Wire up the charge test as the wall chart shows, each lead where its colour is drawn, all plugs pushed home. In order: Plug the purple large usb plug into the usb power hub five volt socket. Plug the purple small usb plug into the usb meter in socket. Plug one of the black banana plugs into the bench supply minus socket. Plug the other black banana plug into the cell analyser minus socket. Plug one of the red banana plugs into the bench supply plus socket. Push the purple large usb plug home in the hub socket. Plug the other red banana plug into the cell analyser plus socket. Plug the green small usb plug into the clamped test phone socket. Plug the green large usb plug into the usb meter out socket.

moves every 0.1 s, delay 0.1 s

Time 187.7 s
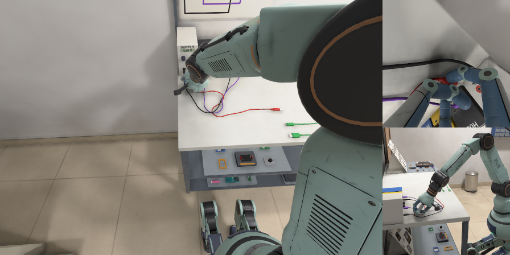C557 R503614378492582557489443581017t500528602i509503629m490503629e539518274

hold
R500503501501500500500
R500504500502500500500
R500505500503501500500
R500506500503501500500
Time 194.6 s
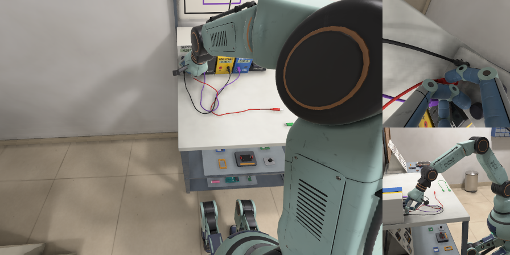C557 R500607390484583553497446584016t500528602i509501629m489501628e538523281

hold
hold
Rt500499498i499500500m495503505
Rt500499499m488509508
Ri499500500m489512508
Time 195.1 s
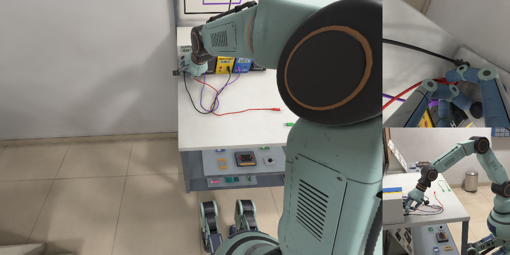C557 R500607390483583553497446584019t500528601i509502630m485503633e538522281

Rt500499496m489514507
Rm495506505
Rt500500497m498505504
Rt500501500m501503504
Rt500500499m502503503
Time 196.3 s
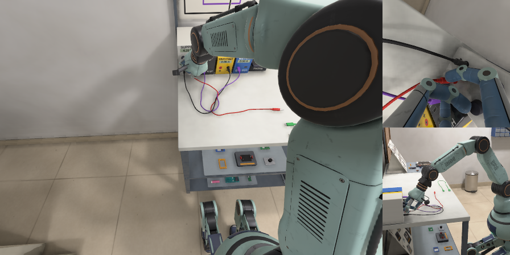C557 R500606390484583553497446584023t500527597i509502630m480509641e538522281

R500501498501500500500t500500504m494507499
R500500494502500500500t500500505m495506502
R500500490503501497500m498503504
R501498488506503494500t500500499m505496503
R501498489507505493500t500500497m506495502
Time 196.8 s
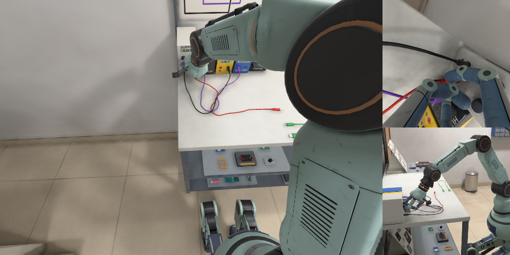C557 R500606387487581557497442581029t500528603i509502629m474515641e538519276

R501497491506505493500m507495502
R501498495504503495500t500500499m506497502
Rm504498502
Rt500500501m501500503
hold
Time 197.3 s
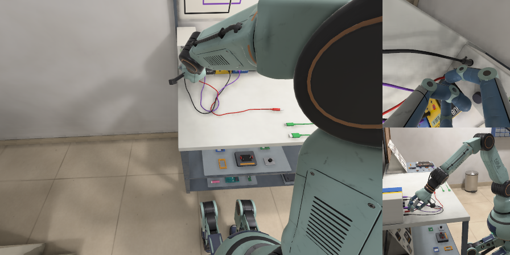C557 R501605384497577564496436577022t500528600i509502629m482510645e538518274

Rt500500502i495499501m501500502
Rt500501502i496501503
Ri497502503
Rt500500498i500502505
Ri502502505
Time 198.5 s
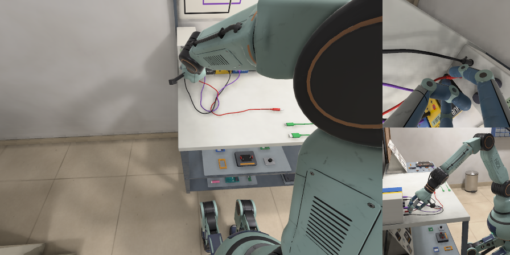C557 R501605384497577564496436577026t500528601i514508644m483510647e538518274

hold
hold
R500499499
hold
R500499499
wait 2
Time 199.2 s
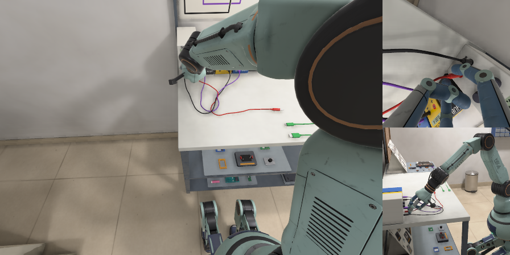C557 R501605384497577564496436577028t500528603i516509647m483510647e538518274

Ri497498500m503498500
Ri485492492m515491492
Ri485491492m515491492
Ri486492491m514492491
Ri487493491m514493491
Ri485494490m515494490
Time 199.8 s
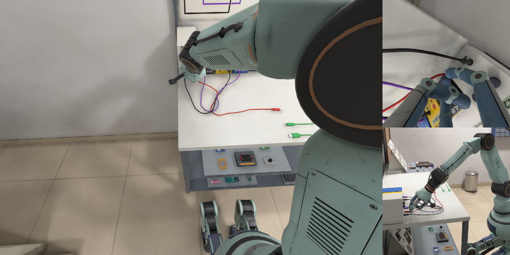C557 R501604384497577564496436577014t500528603i507502642m492502642e538518274

Rt500500499i486496490m515495490
Rt500500498i486497491m515497491
Rm514497491
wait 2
R500500501
R500499503
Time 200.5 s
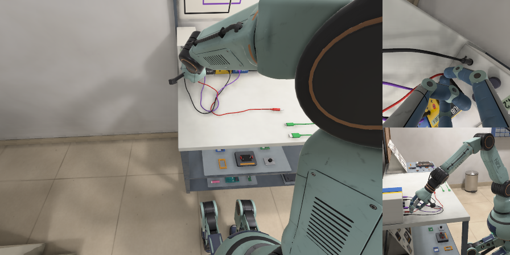C557 R501604384497577564496436577013t500528601i507500642m492501642e538518274

R500499505
R500499506
R499499507
R499499508
R500499509
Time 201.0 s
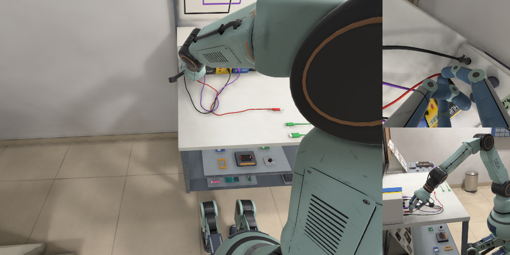C557 R501604386497577564496436577014t500528601i507495639m492496640e537518275

R500499510
R499499510
R499498511
R500499511t500500501
R500499511501500500500
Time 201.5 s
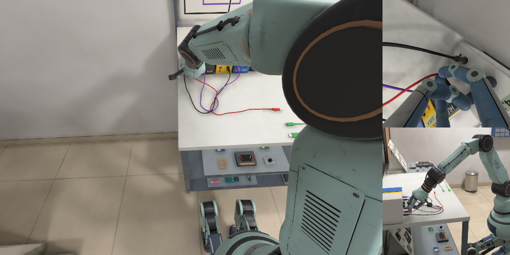C557 R501603389497577563496437577017t500528601i506491637m492492638e537520277

R500499509
Rt500500501
Rt500500499
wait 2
R499500509
R499500511
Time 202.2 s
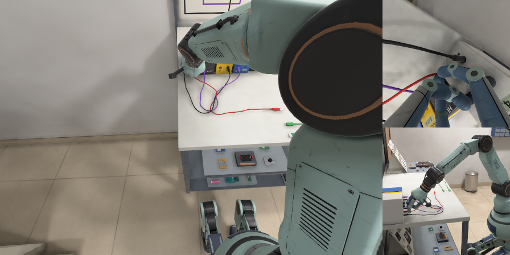C557 R501603390497577563496437577020t500528601i507489636m492490637e536521278

hold
hold
hold
R500502497
R501503488
R501503489
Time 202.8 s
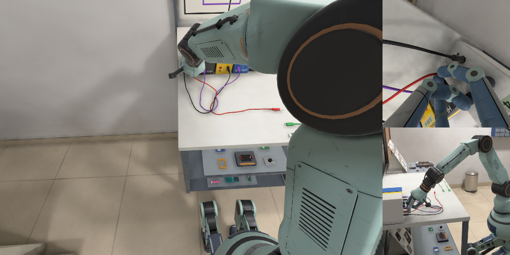C557 R501603389497577563496436577018t500528601i507491637m492492637e536520277

hold
hold
hold
Ri510506503m490506503
hold
Rt500500501i510505502m490505502
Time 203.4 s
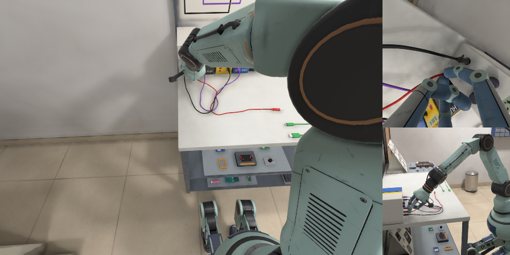C557 R501604386497577564496436577016t500528601i510501641m490502642e537519275

Ri506504503m494504503
Rt500500502i499502503m501502503
Rt500500501i496501502m505501502
Rt500500498i495500501m505500501
hold
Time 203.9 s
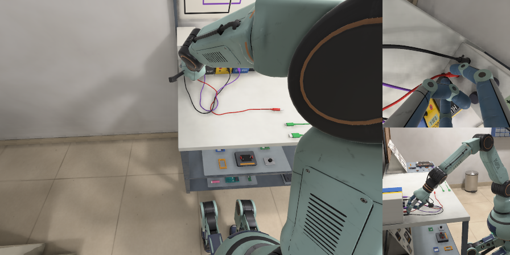C557 R501604386497577564496436577024t500528603i515506646m485507646e537519275

Ri498500501m502500501
hold
hold
R500494498t500500501
R500487496499500500500
R501480493496500500500t500500502
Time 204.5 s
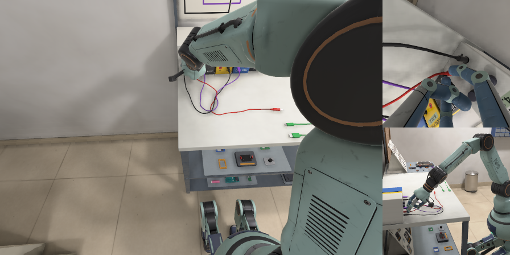C557 R501601385497577564496436577021t500528601i512506647m488507647e538518274

R502477491492500499500
R501480491491500499500
R499487493492500500500
R499493496495500500500t500500498
hold
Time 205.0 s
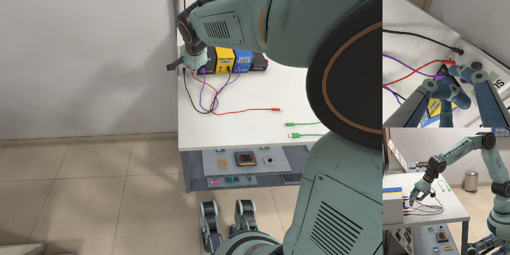C557 R501593381497585553496447584021t500528602i512506647m488507647e539516272

R500500500
hold
R501500500t500500501
R505502501501500500500
R511505501502500500500t500500502
R517508502504500500500
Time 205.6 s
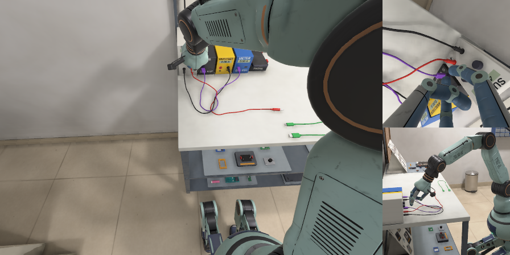C557 R503593381498584554496446584021t500528601i512506647m488507647e539516272

R521509503506500500500
R521513503506501501500
R518516504506501501500t500500498
R510516504504500500500
R503515503503500500500
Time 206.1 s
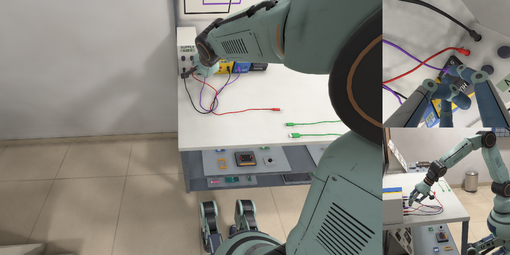C557 R513601383497578562497438578021t500528601i512506647m488507647e542515270

R500512503502500500500
R500509502
R500504501501500500500t500500501
Rt500500502
hold
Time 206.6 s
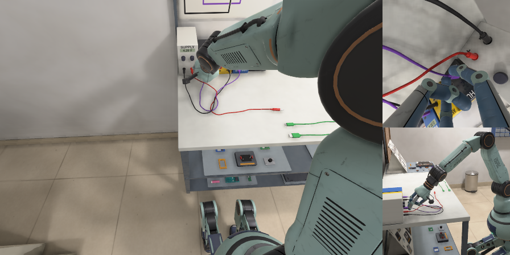C557 R513605384497577564497436577021t500528601i512506647m488507647e542516272

Rm500500499
Ri496499500m504498500
Rt500500498
hold
Rm504498499
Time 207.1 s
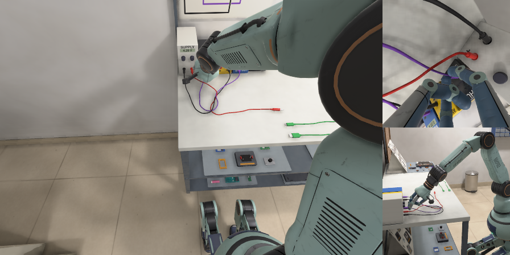C557 R513605384497577564497436577017t500528601i509506647m490506647e542516272

Rm505497498
Ri499499499
Rt500500501i498498498m505497497
Ri497498498
Rt500500502i496498498m504498497
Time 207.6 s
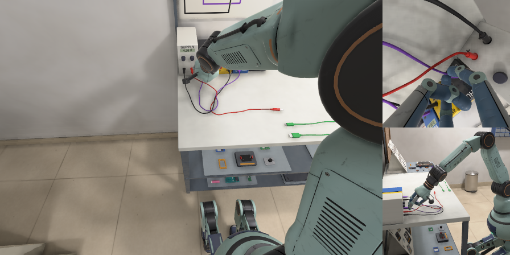C557 R513605384497577564497436577016t500528601i510505647m492504646e542516272

Ri495498498m503499497
Ri494498498m502500498
hold
hold
R501500502
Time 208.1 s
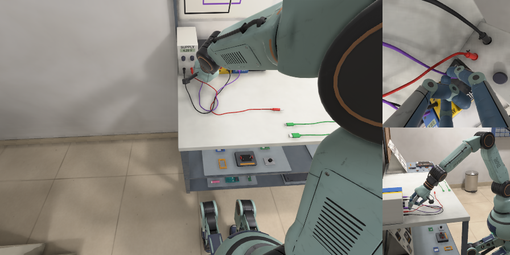C557 R513605384497577564497436577015t500528603i508505647m492504646e542516272

R501499505
R500499507
R500499508
R500499508i501505501m500504502
R500499508i502511503m502509504
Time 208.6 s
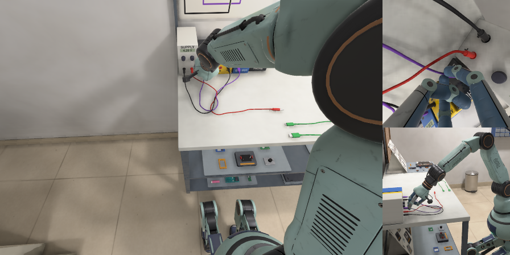C557 R513604387497577564497436577014t500528603i508498645m491499644e541517274

Ri503518504m504513504
Ri506519505m502515504
Rt500500498i507520505m497518505
Rt500499497i507520505m493520505
hold
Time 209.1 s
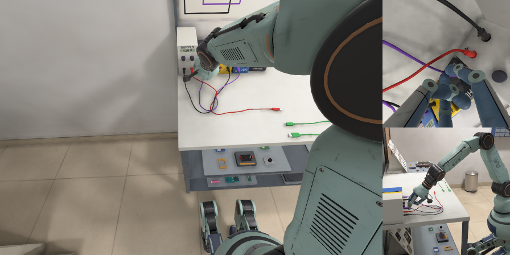C557 R513604387498577563496437577014t500528601i511501646m494501645e541517274

R499500503
R499501498
R499501499
hold
Rt500501502i496493498m499493499
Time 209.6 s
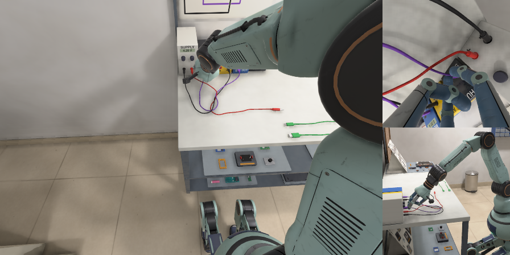C557 R513604384497577564497436577020t500527600i511509647m492509647e542516272

Ri493490497m499489498
R500500504i498491497m497495499
Rt500500499i503498499m498503500
Ri507505500m500510501
Ri506508500m501508501
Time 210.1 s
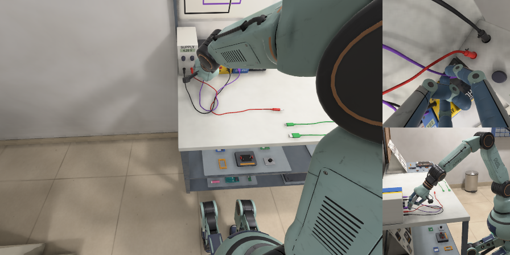C557 R513604385497577564497436577018t500528601i511502645m489505646e541516272

Ri503506501m501510501
Rm502514502
Rt500500501i499501501m501516503
Rm500516503
Rt500500501m498517503
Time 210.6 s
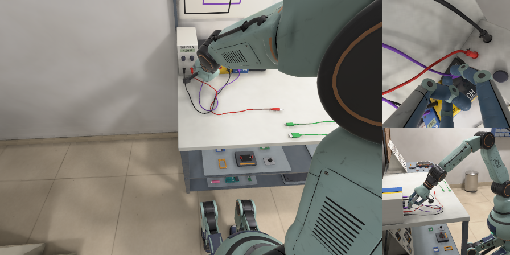C557 R514604385497577564497436577021t500528601i514508646m491508647e542516272

Rt500500501m496519503
Rm495520504
Rm493520504
Rt500500499m492521504
Rt500500498m491521504
R499496503m491521503
R499491502m492521503
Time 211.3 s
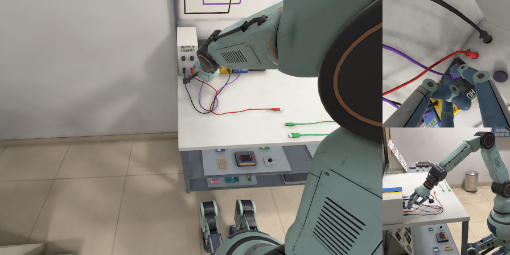C557 R513604384498577564497436577022t500528600i513508647m490509647e542516272

R500484499499500500500t500500501
R501477494494500500500m494519503
R501478490491500499500t500500502m500494499
R501481490491500499500m503483497
R500489493493500500500m503482497
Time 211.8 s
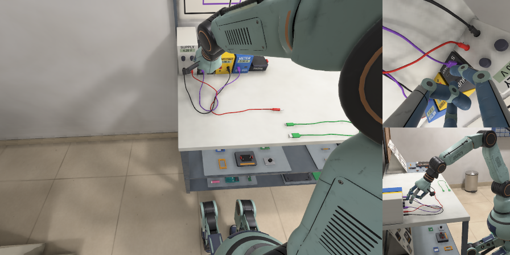C557 R514595381498582557496443582032t500528602i513508647m484523650e543514269

hold
R500499500499500500500m501495499
hold
R500500500
R501500499500501500500t500479522i496497486m504497486
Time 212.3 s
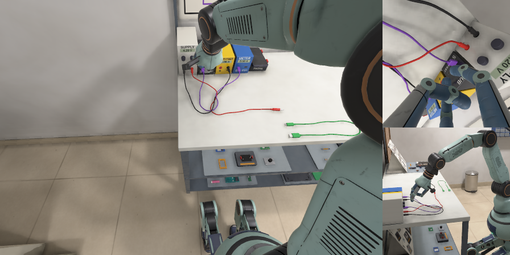C557 R514593380498585553496447585024t500528602i513508647m487508647e543514268

R504500497499503500500t500458530i505502490m497501487
R508499495499506500500i506503491m495502489
R513498492499510500500t500476511i505503496m495503496
R517497490498513500500t500488504
R520496488497516500500
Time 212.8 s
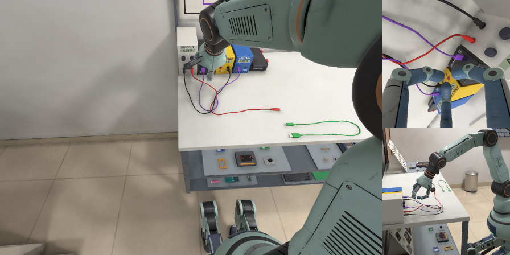C557 R518592377504586551506448585017t500487632i516509634m485509633e544513266

R522496487497517500500t500497500
R524496486497518500500
R525496486497518501500t500500499
R524497487497517501500
R523499487497518501500
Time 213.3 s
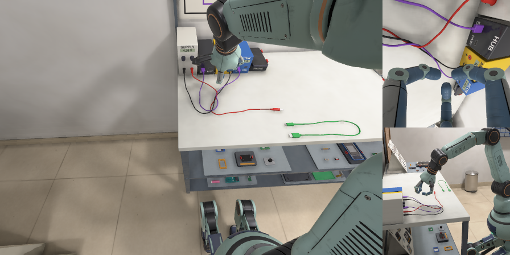C557 R533590368519589542537454581020t500482633i516509633m485509633e546511262

R523500487497518501500
R524501487498518501500
R524501487498518501500
R524502487497518501500
R524504487497517502500
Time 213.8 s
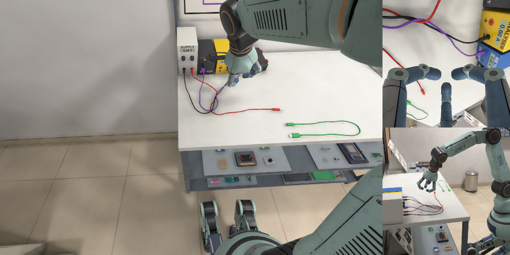C557 R546591360529591530564459565020t500482633i516509633m485509633e547510260

R524506487498517502500
R524506488498517502500
R525506488498518502500
R525507488498518502500
R525509487499518502500
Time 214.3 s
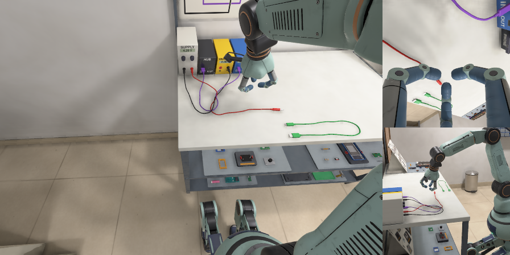C557 R560594353532593516583464542020t500482633i516509633m485509633e549510260

R524512487499517502500
R525512487499517502500
R526512488499518502500
R525511489499517502500
R520509491499515502500
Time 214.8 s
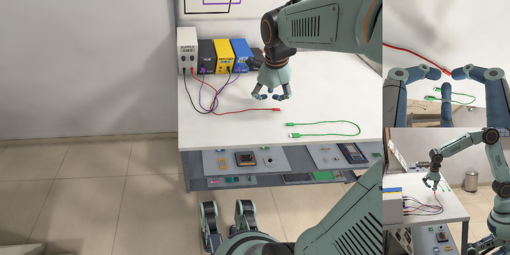C557 R573600346531595504594468513020t500482633i516509633m485509633e550511262

R515507493500512502500
R511506495500508501500
R507504496500505501500
hold
hold
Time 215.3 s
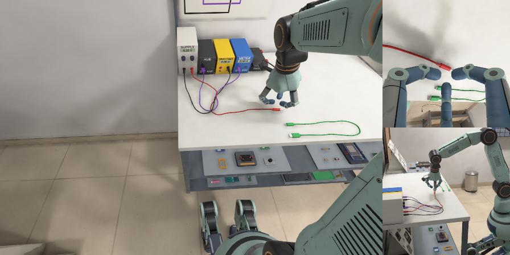C557 R578603343529596500596471499020t500482633i516509633m485509633e552511263

hold
Rt500509506
Rt500512502
Rt500518493
Rt500520488
Rt500519487
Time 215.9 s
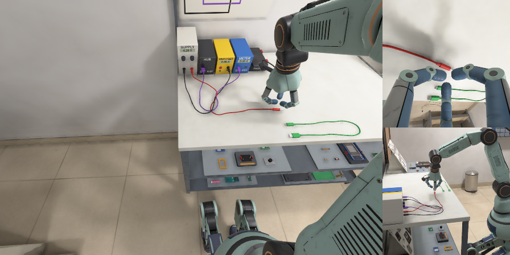C557 R578603343529596500596471499011t500495634i516509633m485509633e552511263

Rt500517485
Rt500516484
Rt500514482
Rt500510486
hold
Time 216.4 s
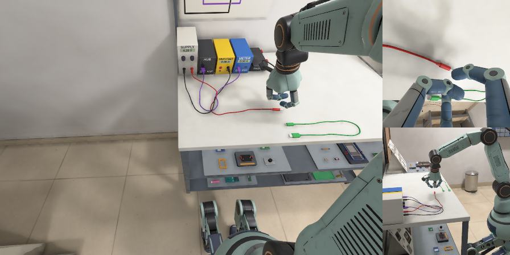C557 R578603343529596500596471499024t500525607i516509633m485509633e552511263

hold
R500507500500501500500
R500514499500503500500
R500518498499503500500t500500501
R500521498499503500500
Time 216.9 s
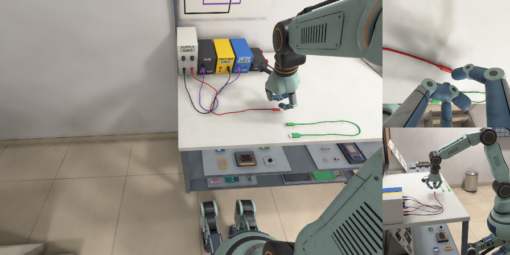C557 R578607343529596499596471497026t500528601i516509633m485509633e552512265

R499518499
R499511500
R500505500t500500498
Rt500500497
hold
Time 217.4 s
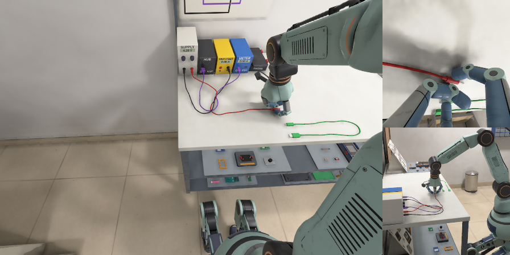C557 R578614342529596498596471495026t500528601i516509633m485509633e552513267

hold
Rt500500501i493496502m507496502
Ri488493491m512493491
Rt500500502i488493491m512493491
Rt500500502i488493490m512493490
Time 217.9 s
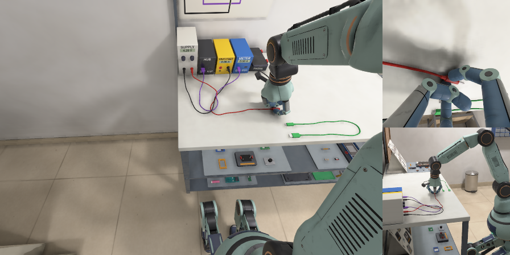C557 R578613342529596498596471495017t500528601i511503630m490503630e552513267

Ri487497490m513496490
Ri486499490m514499490
Rt500500498i486501490
hold
hold
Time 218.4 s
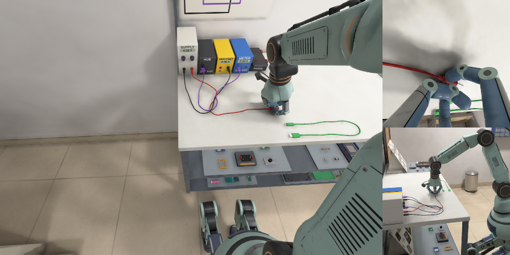C557 R578614342529596498596471495016t500528601i510502629m490502629e552513267

R500496500
R500491500
R500489500
R500490500
R500494500
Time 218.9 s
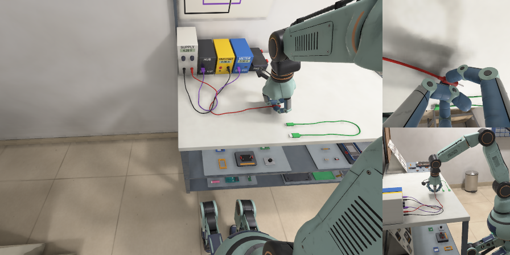C557 R578609342529596498596471495016t500528600i510502629m490502629e552512265

hold
hold
R500499503500498499500
R500497505500495499500
R499495508500492500500
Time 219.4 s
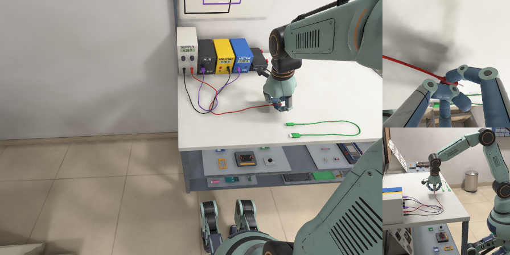C557 R578608343530595499595470499016t500528600i510502629m490502629e552512265

R499494511499489500500
R499493513499485500500
R499492514499483500500
R497492515499482500500
R495494515499482500500
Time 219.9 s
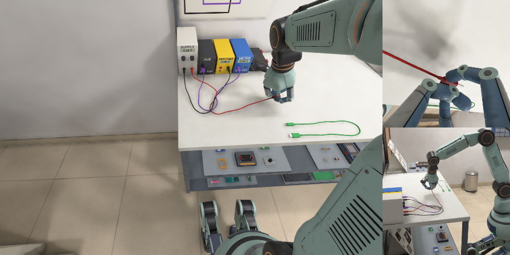C557 R577604351529596505592471526016t500528600i510502629m490502629e552513267

R492495516499481499500
R490495516499481499500
R489496515499481499500
R489497514498481499500
R488497513498482499500
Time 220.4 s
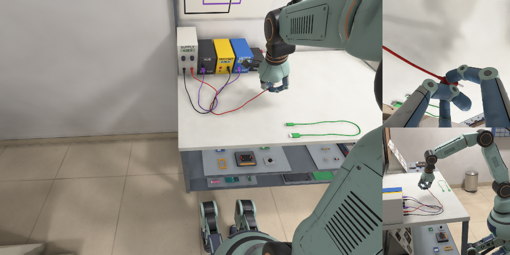C557 R572602359528595513576470557016t500528600i510502629m490502629e551514269

R486497514499482499500
R485498513499482499500
R485499513499481498500
R484500512499482498500
R483500512499482498500
